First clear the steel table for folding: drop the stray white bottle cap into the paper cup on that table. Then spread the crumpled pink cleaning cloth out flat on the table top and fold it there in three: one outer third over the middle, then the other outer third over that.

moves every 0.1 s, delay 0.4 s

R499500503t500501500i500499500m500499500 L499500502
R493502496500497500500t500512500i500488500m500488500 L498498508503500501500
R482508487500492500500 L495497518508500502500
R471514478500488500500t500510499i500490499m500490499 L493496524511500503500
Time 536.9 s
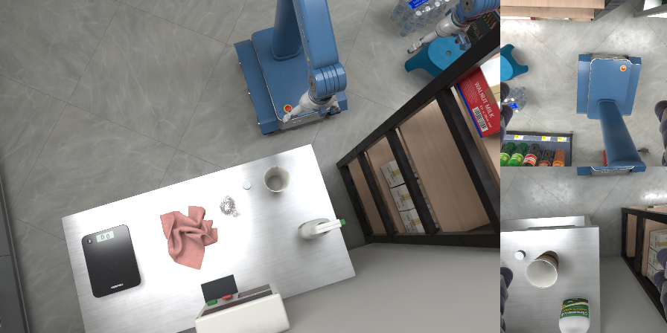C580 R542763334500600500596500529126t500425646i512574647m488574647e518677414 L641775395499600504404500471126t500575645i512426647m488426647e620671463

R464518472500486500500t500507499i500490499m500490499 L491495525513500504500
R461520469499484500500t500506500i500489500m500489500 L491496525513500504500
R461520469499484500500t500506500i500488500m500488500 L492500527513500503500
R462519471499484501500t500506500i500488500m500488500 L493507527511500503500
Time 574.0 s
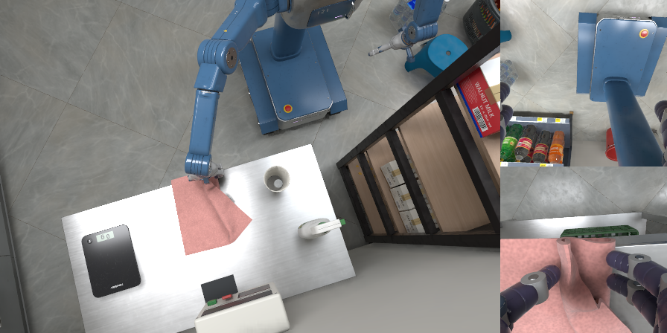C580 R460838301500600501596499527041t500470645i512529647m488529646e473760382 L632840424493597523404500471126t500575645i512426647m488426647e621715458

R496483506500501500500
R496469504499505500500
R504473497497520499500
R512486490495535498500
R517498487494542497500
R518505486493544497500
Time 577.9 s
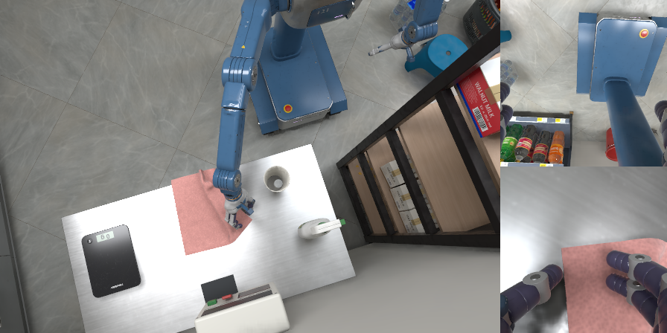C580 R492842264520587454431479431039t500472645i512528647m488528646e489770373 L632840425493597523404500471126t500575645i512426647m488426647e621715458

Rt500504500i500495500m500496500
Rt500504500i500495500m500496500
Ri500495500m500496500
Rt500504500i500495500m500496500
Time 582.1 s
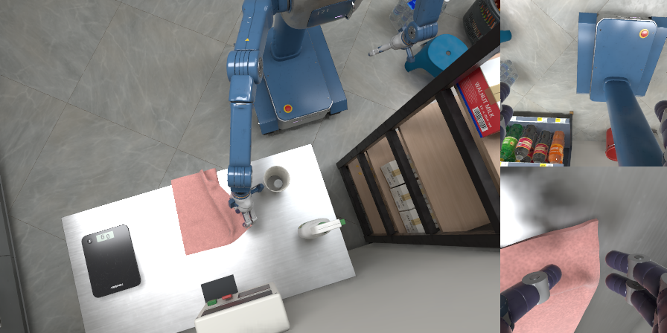C580 R492833265503588453570465438039t500471646i512528646m488528647e491760376 L632840424493597523404500471126t500575645i512426647m488426647e621715458

R497500508496459512500
R497505508497469509500
R498508507497480506500
R499505508498490503500
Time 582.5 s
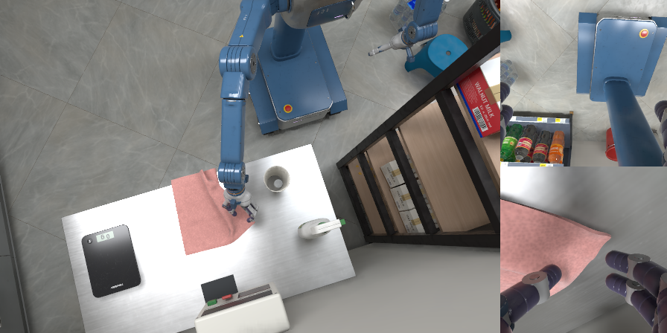C580 R491833266516586452598479495039t500471646i512528646m488528647e487761377 L632840424493597523404500471126t500575645i512426647m488426647e622715458

R499501508
hold
hold
R499508505499500500500
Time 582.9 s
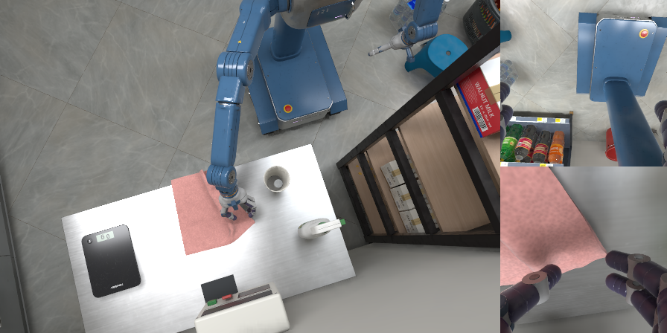C580 R491836266525586456593492536039t500471646i512528646m488528647e486766375 L632840424493597523404500471126t500575645i512426647m488426647e621715458

R499517502498500500500
R500519502498500499500
R500513504498500499500
R500507507
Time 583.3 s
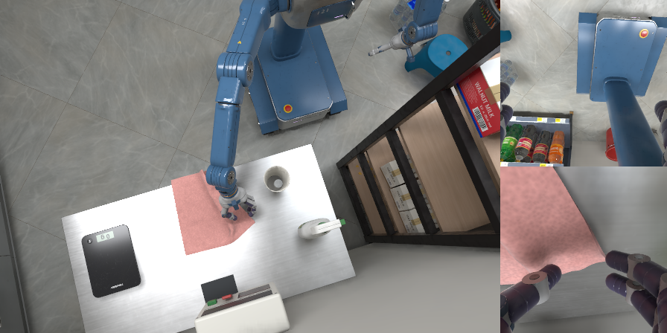C580 R491836267525586456593492537039t500471646i512528646m488528647e486767374 L632840424493597523404500471126t500575645i512426647m488426647e621715458

R499501508
hold
hold
Rt500505500i500496500m500495500
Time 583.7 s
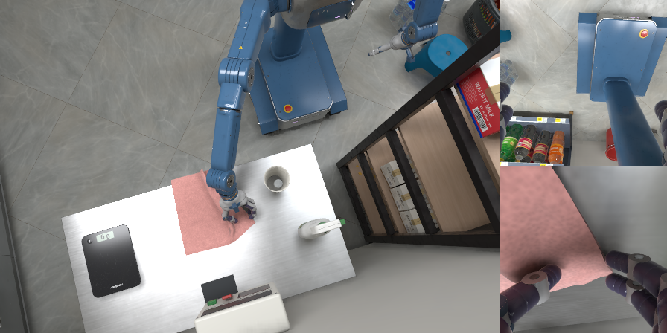C580 R492843264527585454592491538039t500471646i512528646m488528647e487771373 L632840424493597523404500471126t500575645i512426647m488426647e621715458

R499501508
Rt500505500m500495500
Rt500505500i500496500m500495500
R498502508t500505500i500496500m500495500
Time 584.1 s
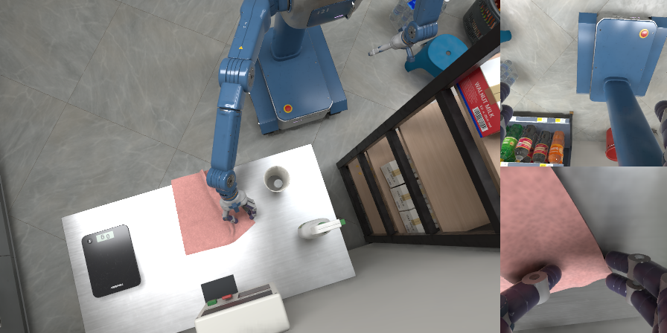C580 R492843264527585454592492538039t500471646i512528646m488528647e487772373 L632840424493597523404500471126t500575645i512426647m488426647e621715458

Rt500505500i500496500m500495500
R498502507t500505500m500495500
Rt500505500i500495500m500495500
Rt500505500m500495500
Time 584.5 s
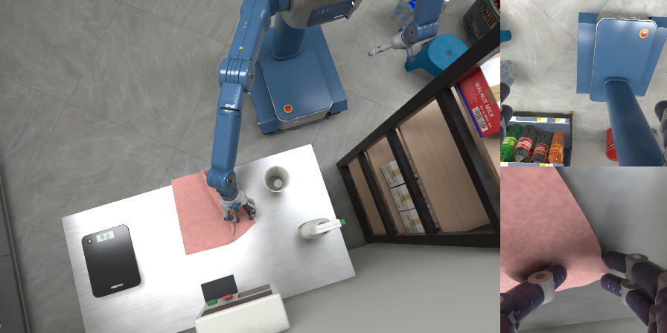C580 R492843264527584454592491538028t500478645i512526646m488521647e487772373 L632840424493597523404500471126t500575645i512426647m488426647e621715458

Rt500505500i500500501m500495500
Rt500505500i500501500m500495500
Rt500505500m500495500
Rt500505500m500495500
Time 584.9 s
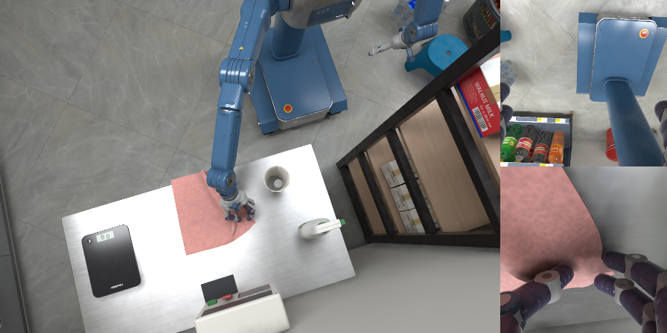C580 R492843264527584454592491538019t500484645i512525647m488515647e487772373 L632840425493597523404500471126t500575645i512426647m488426647e621715458

Rt500505500m500495500
Rt500505500m500495500
Rt500505500m500495500
Rt500506500m500494500
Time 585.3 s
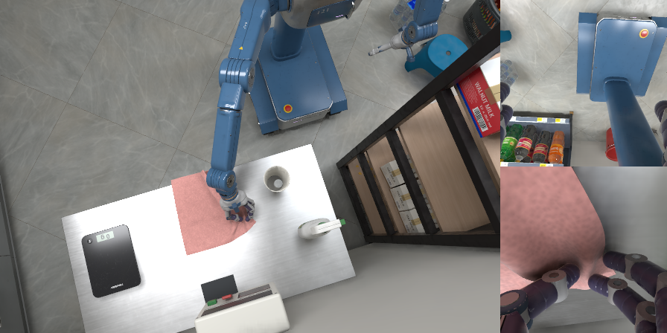C580 R492843264527584454592491538011t500490646i512526646m488510647e487772373 L632840425493597523404500471126t500575645i512426647m488426647e621715458

Rt500505498i500497500m500495498
Rt500515492i500488498m500488494
Rt500522486i500480495m500481490
Rt500523485i500478493m500480489
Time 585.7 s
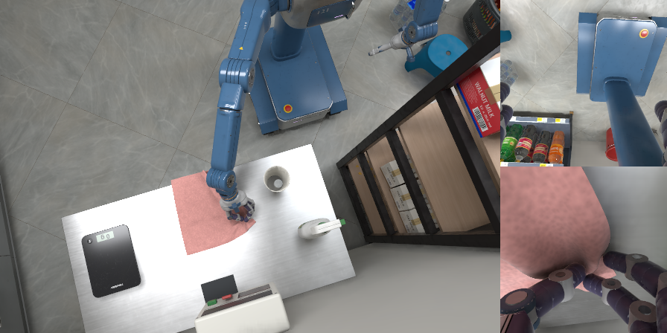C580 R492843264527584454592491538004t500494646i512526646m488506647e487772373 L632840425493597523404500471126t500575645i512426647m488426647e621715458

R498502507t500519487
hold
R498502508
hold
